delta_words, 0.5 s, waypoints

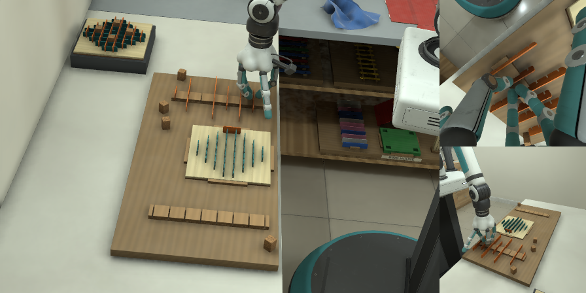R 164 1008 1483, 0 100 0, -100 0 5, 9, tips 0 -13 147, 113 -37 129, 8 10 147, -8 10 147, -113 -37 129. Camera 1068, 5 63 78, 100 -7 0

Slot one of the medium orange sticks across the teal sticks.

R down 9 tipaway 0 open 1t500500500i499501500m501500500r500500500l500500501
